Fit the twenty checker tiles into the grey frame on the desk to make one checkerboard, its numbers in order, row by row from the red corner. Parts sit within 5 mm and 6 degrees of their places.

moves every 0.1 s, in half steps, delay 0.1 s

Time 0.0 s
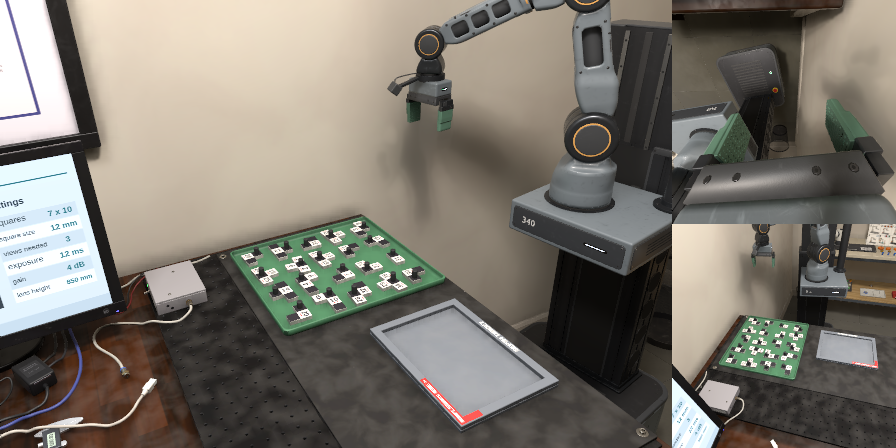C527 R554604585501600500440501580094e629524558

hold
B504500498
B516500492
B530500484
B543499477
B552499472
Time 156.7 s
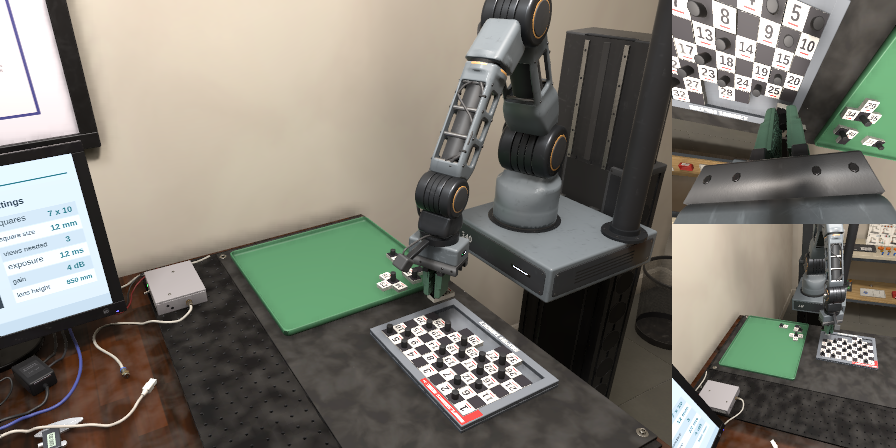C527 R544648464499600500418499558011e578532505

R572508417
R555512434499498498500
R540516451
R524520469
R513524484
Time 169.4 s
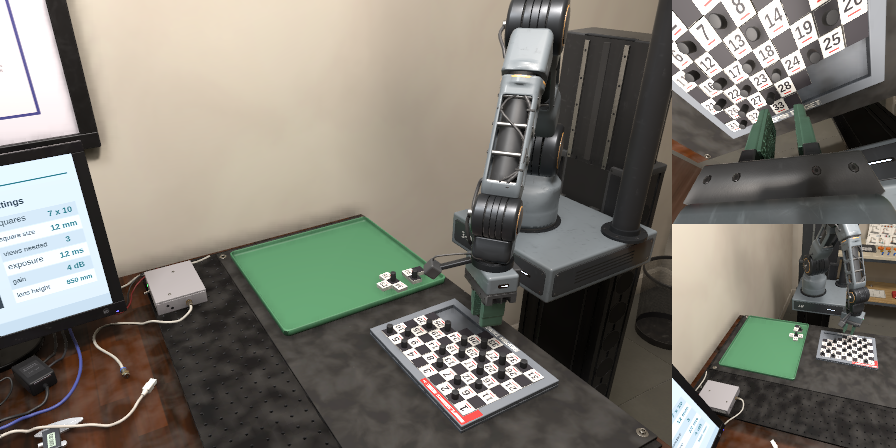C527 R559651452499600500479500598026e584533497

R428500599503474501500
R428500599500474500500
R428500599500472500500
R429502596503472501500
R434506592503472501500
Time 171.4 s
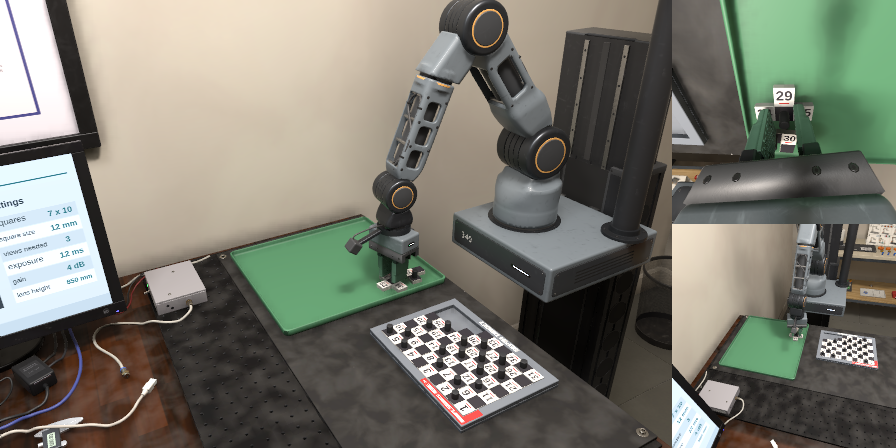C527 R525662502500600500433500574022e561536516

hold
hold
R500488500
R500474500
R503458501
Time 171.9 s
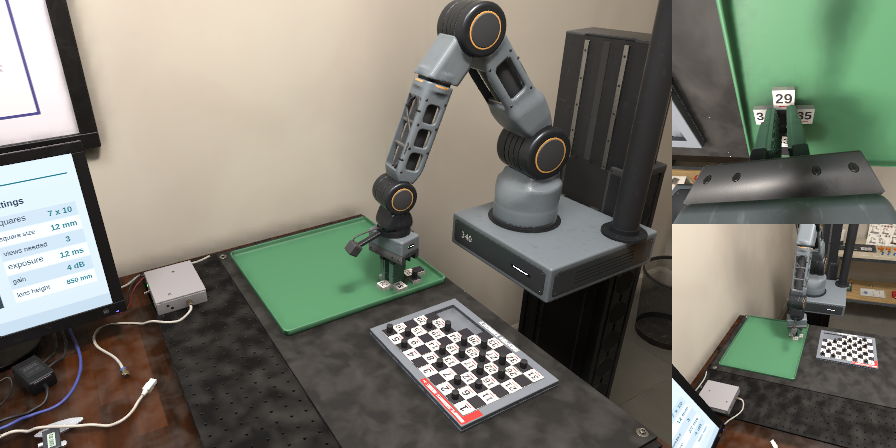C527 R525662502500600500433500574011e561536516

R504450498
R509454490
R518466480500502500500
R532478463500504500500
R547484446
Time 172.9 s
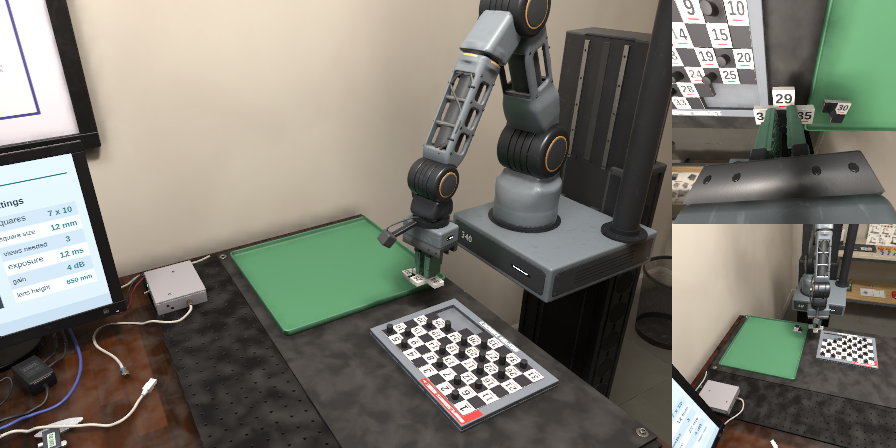C527 R544648479500600501437499577011e581529511

R557508433497504499500
R546512444499504498500
R533516460
R521522476
R508526488
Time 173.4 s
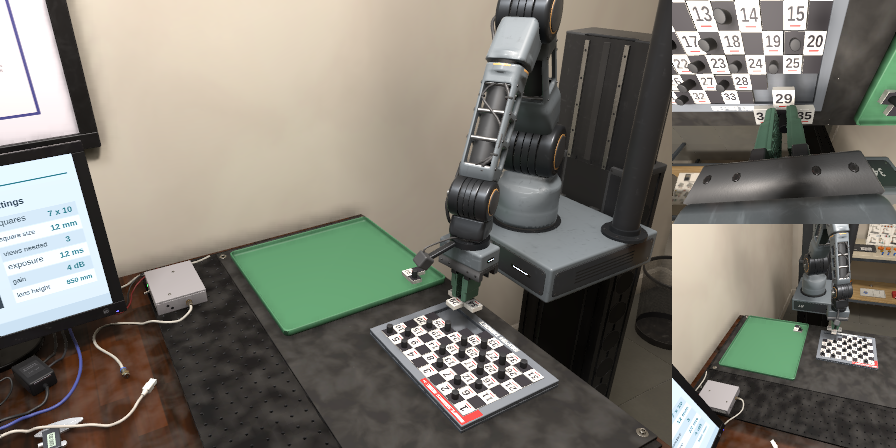C527 R556650465500600501439499579011e583530504

R502532495
R500536500
R500526500
R500512500
R500504500
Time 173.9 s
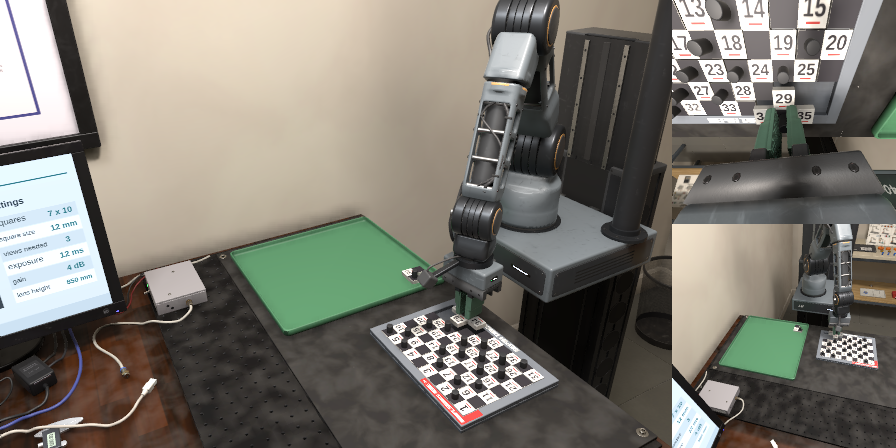C527 R557659463500600500439500579011e580534498

hold
hold
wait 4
R498502501500502500500
R498504501499504503500
R500508500
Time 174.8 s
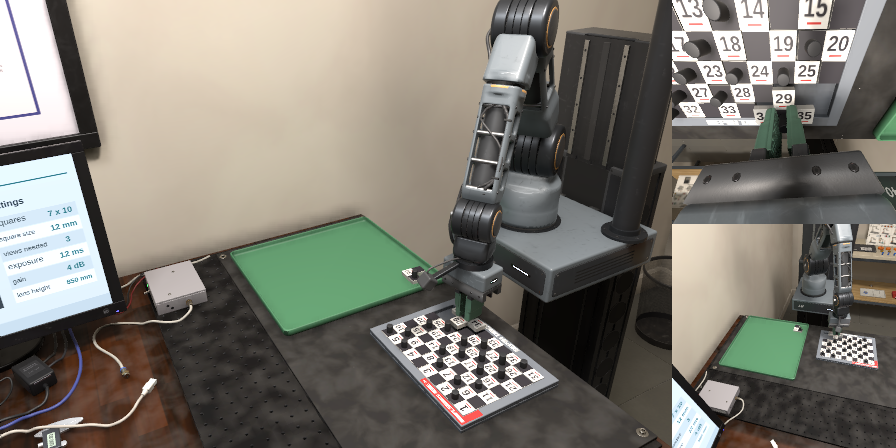C527 R557659463500600500439500579011e580535497

R501512502500500500500
R500514500
R501512497500500500514
R503506497500500500508
hold
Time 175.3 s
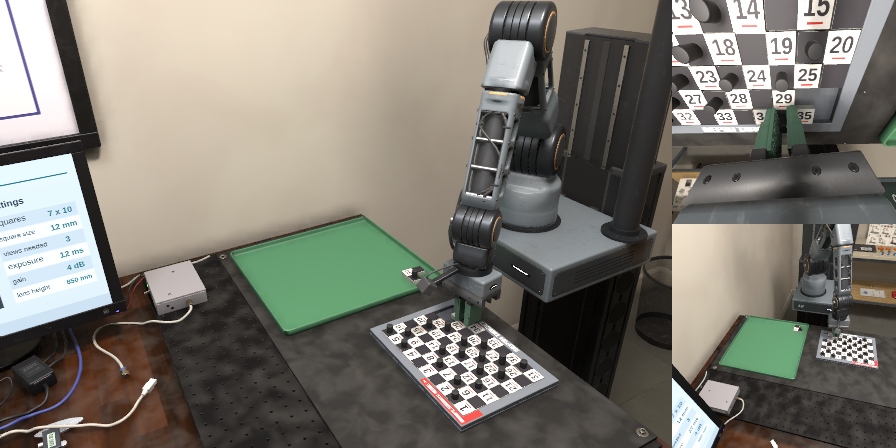C527 R557662463499600500440500580011e578536495

hold
hold
hold
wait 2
R499486503
R499474503
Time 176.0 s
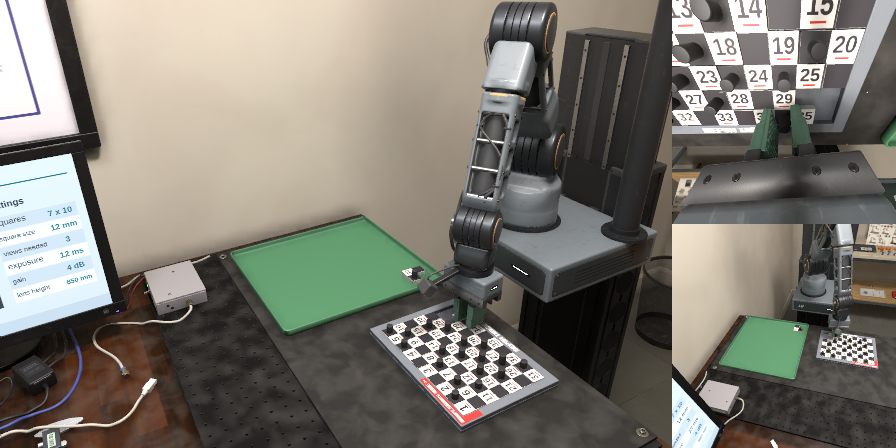C527 R557662463499600500440500580019e578536495

R500472500
R499478503500500500507
R493476514500496500500
R484472530500490500500
R472476553500482500500
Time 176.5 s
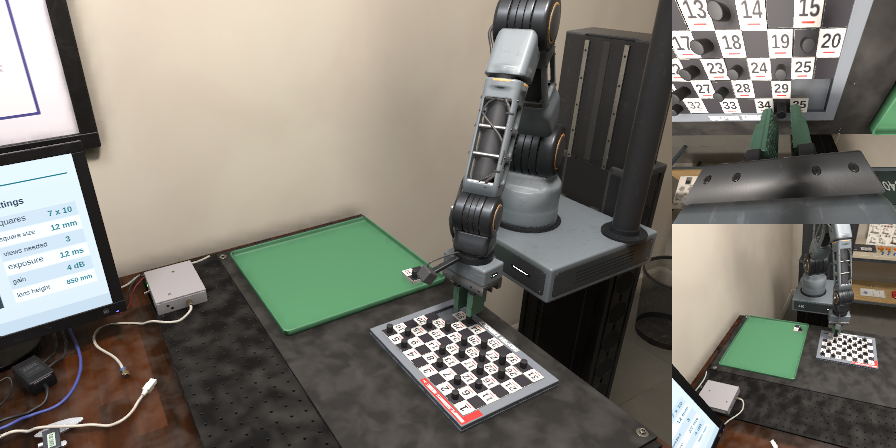C527 R557656464499600500439500579019e581532500

R463484573502476499500
R452490593502472499500
R447496604501472502500
R447502604501472502500
R452508593503474501500
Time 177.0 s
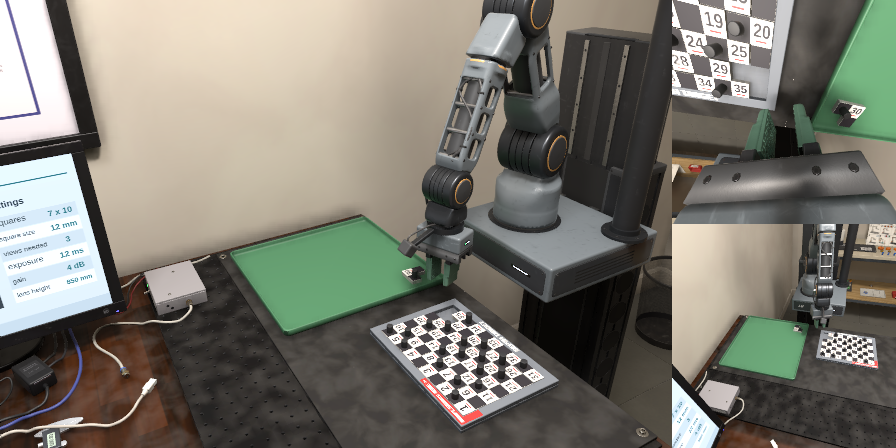C527 R545651488500600499421500562026e579528516

R459512575503476501500
R471516555503480501500
R484520535503488501500
R492522516501494502500
R496518506500498500500
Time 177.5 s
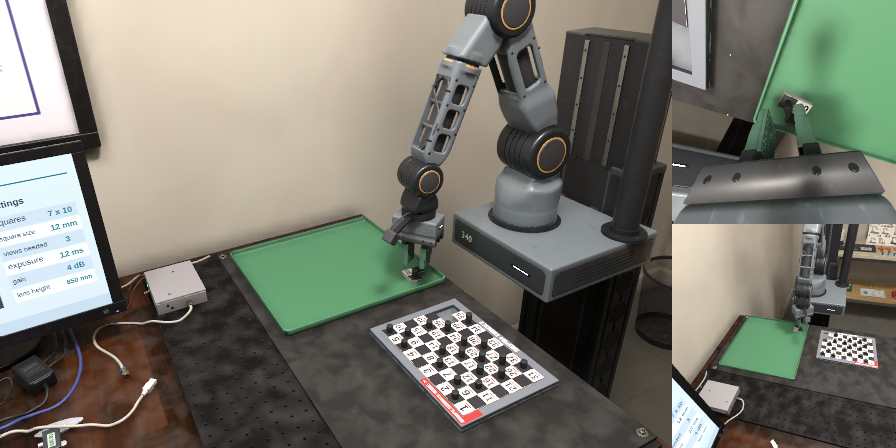C527 R538655504500600500412500548026e573529519

R498510501
hold
hold
R500514500
R498528501500500500474
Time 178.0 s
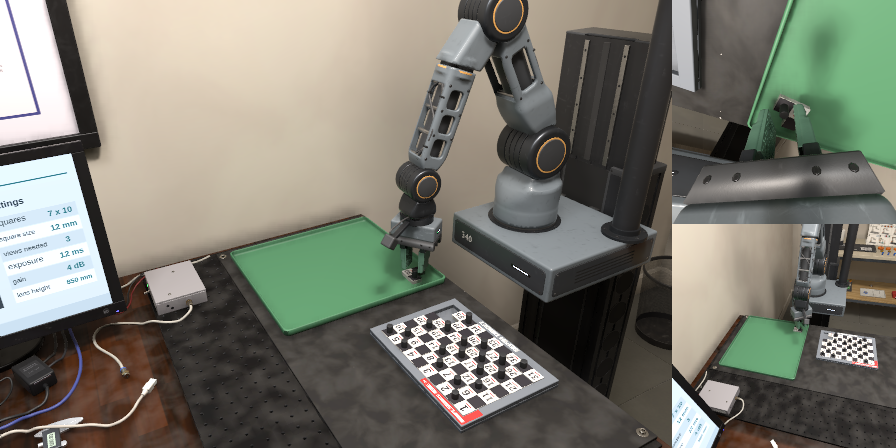C527 R537657504500600500412500547026e571531519

R498528501
R500518500
R500510500
hold
hold
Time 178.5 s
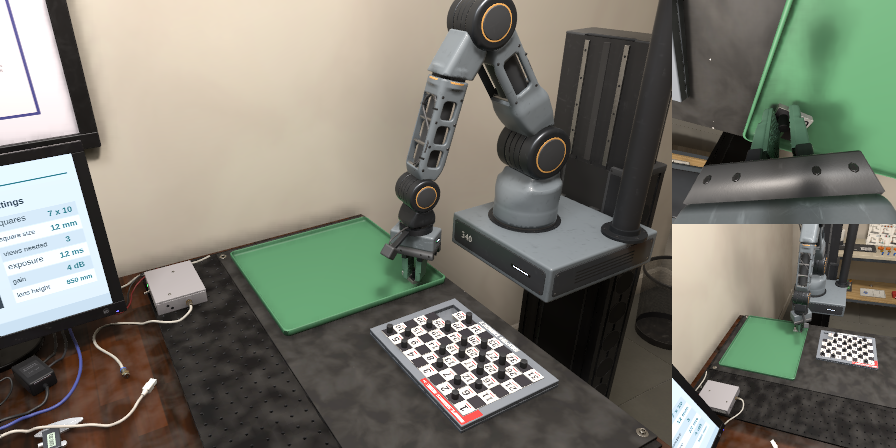C527 R537663504500600500412500547012e565534516

R501486502
R501470502
R500458500
R501452497
R505454487
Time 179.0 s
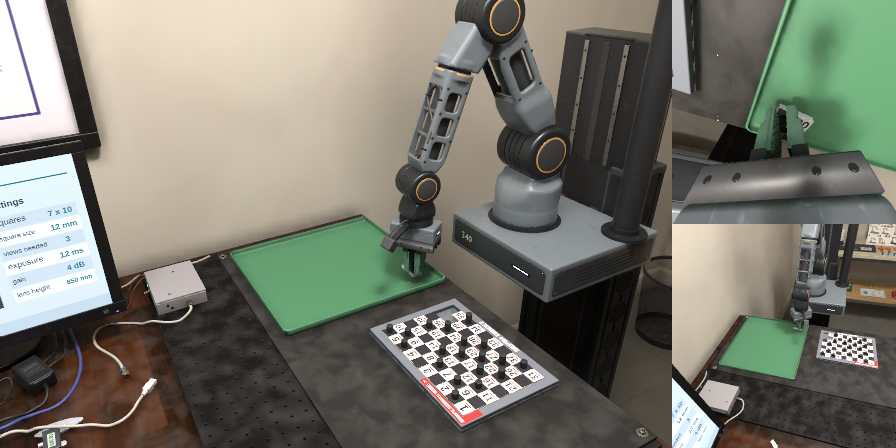C527 R537658505500600500412500547011e571531519

R510464472500498500500
R516476448
R522484428500498500500
R529490412
R533496402499496498500
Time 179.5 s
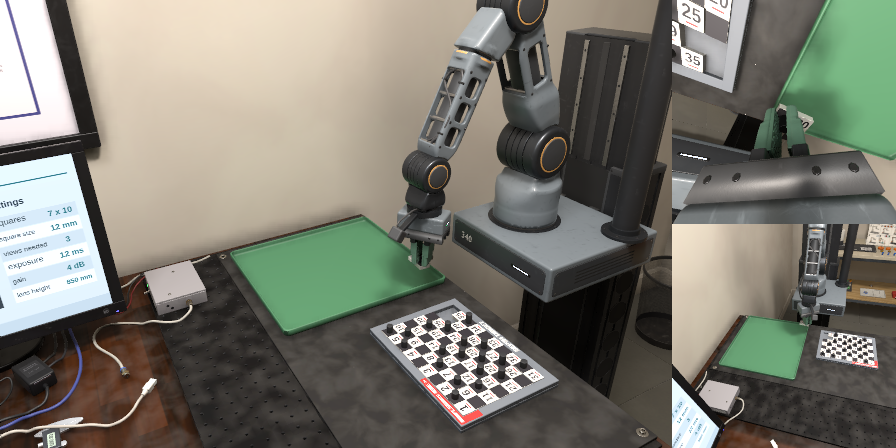C527 R540649494500600501411499546011e580527518

R534502404
R530508410497496499500
R525512429
R517516447
R511520468
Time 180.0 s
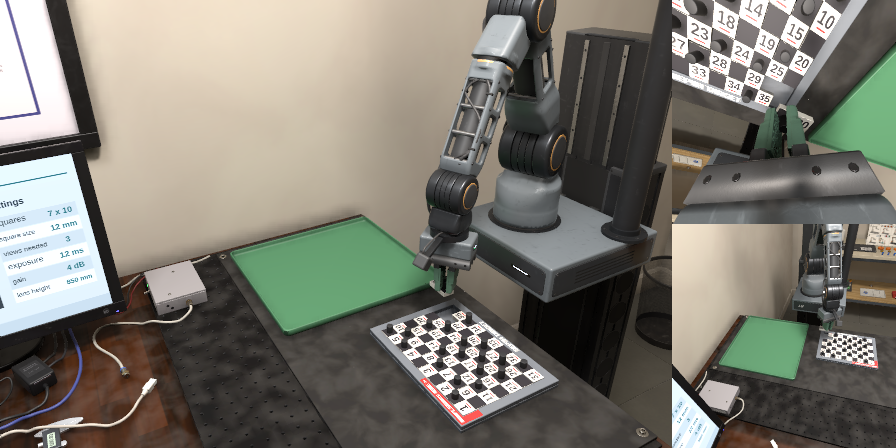C527 R548650470500600501410500543011e580530507

R505526485
R500534496500498500500
R499536498
R500526500
R501512502
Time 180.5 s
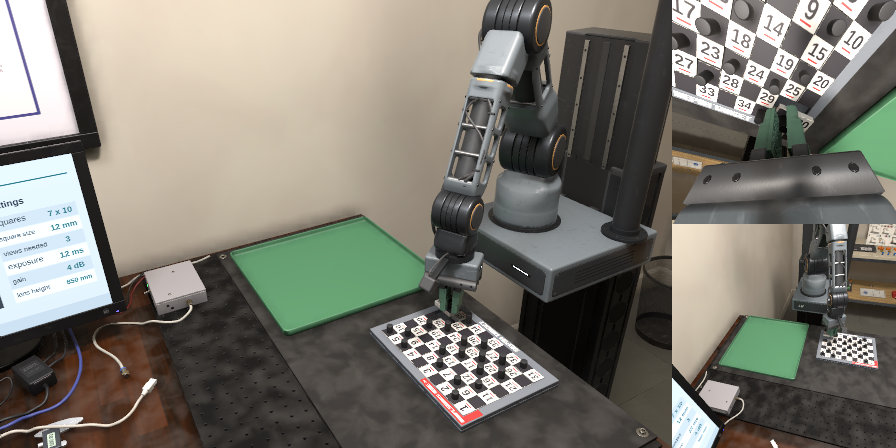C527 R549657465500600500409500542011e577534500

R501504502
hold
hold
R500500500
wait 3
R500504500
R499508498499498498500
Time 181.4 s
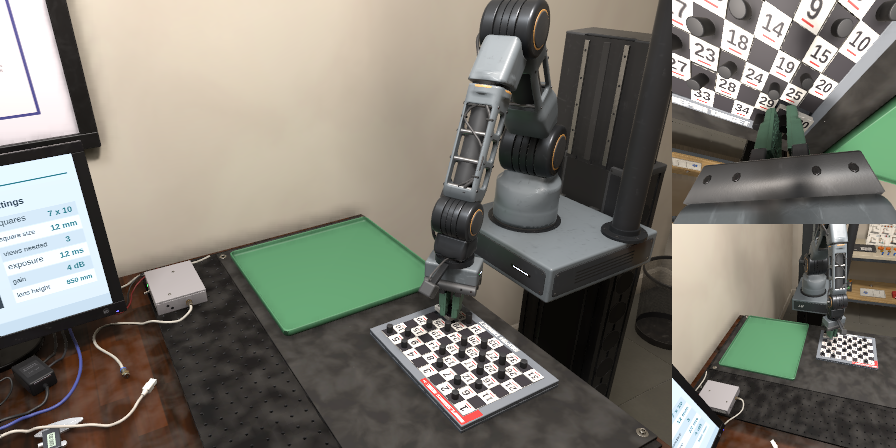C527 R549659465500600500409500542011e576535498

R499510498
R498512501
R499512503
R501512502500500500514
R501506502501500502508
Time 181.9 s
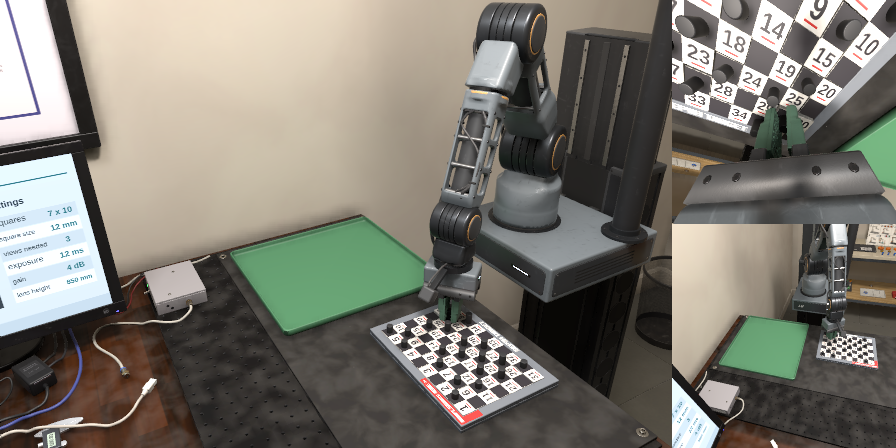C527 R549662466501600500409501542011e574537496

hold
R500500500
hold
hold
hold
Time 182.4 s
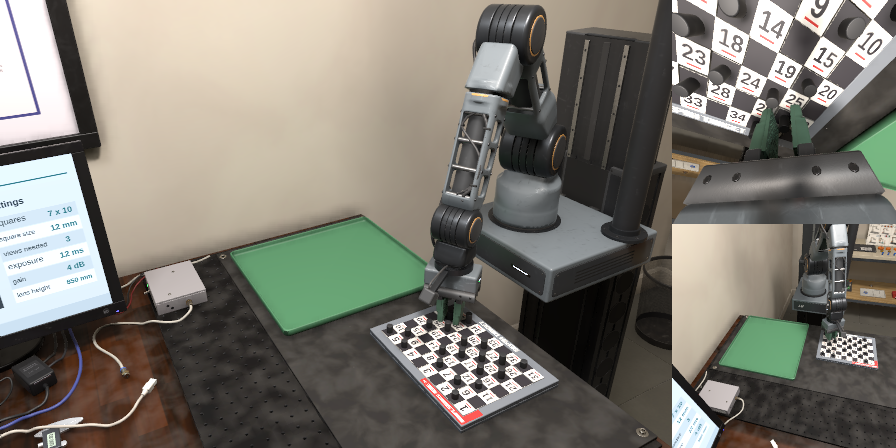C527 R549663466500600500409500542019e574537496

hold
R500486500
R500470500
R500452500
R501436502499500498540
R503422503499500498540
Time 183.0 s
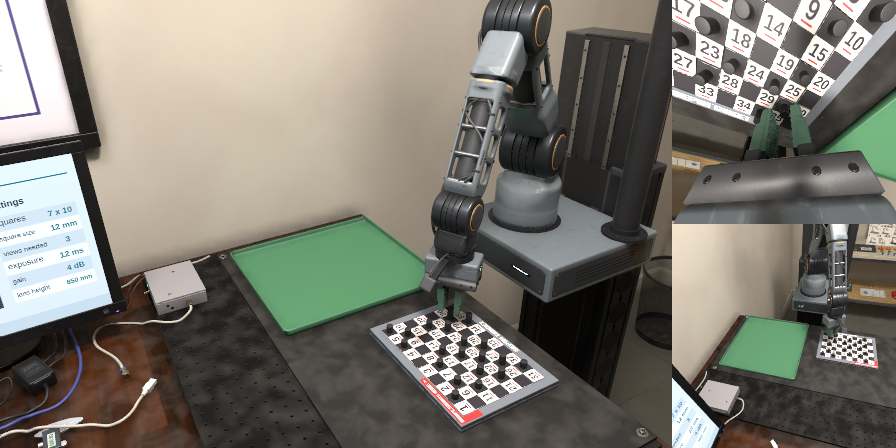C527 R549655466500600500409500542019e577534500

R504414505500500500540
R505420507500500500540
R506432508500500500540
R505452507500500500540
R502470504500500500540
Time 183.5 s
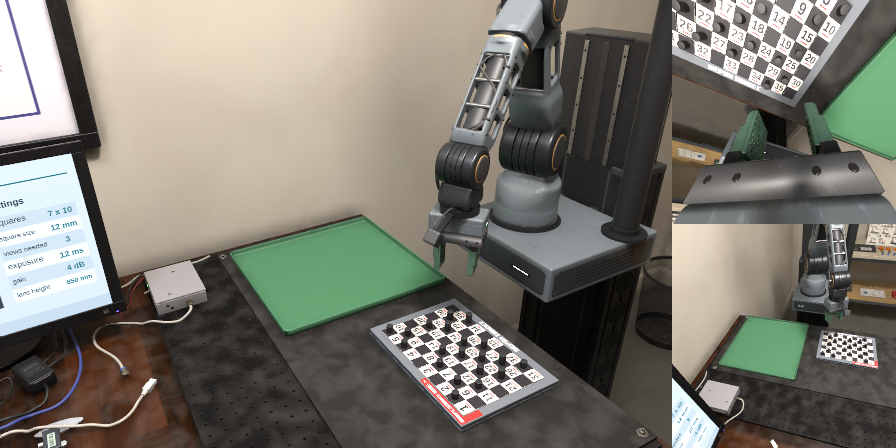C527 R550634467500600499409500542054e588526515

R500486500502500499536
hold
R500502500500500500500
hold
hold
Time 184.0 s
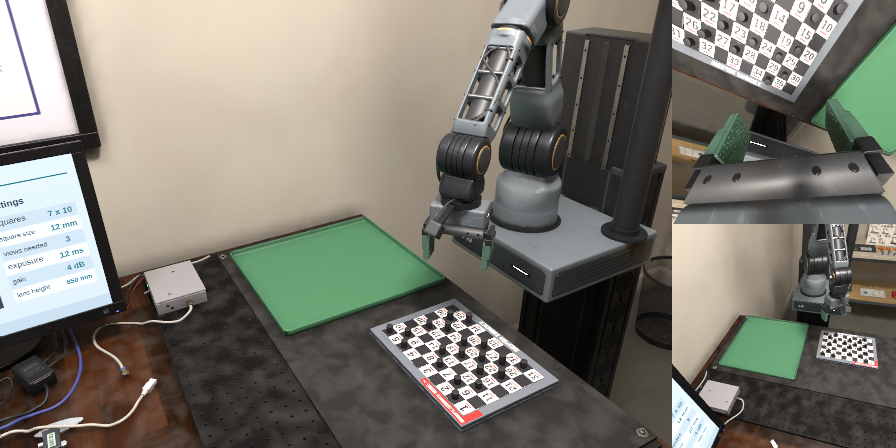C527 R551632467500600500409500542094e590525517

hold
hold
hold
hold
hold
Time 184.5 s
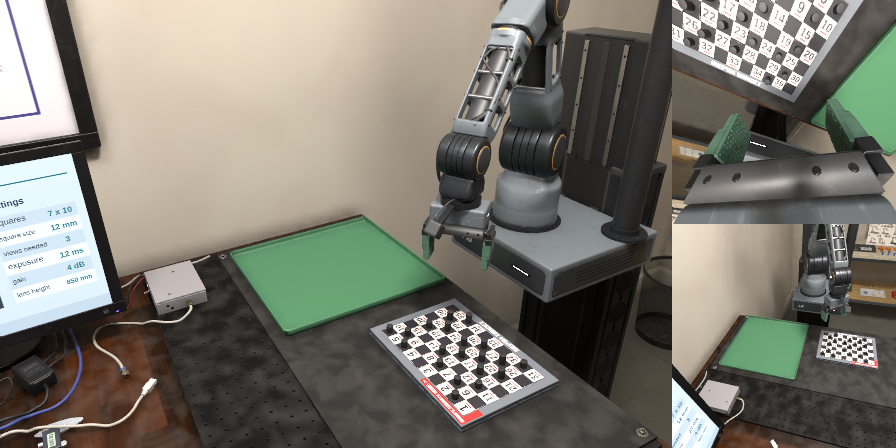C527 R551632467500600500409500542094e590525517

hold
hold
hold
hold
hold
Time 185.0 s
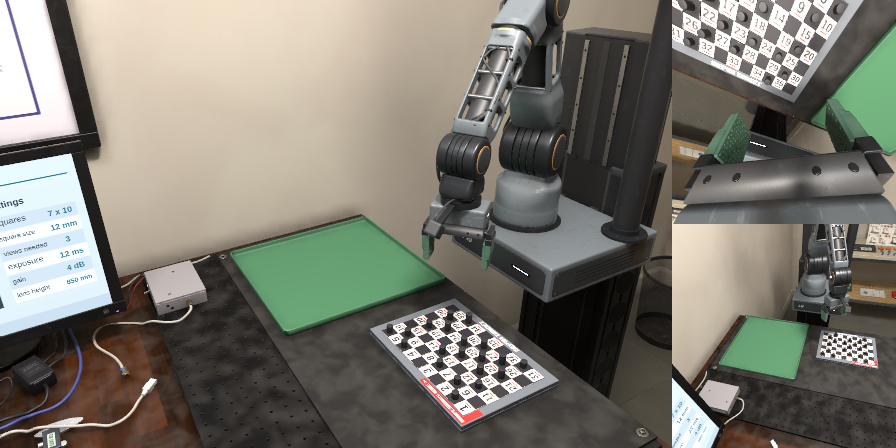C527 R551632467500600500409500542094e590525517

done
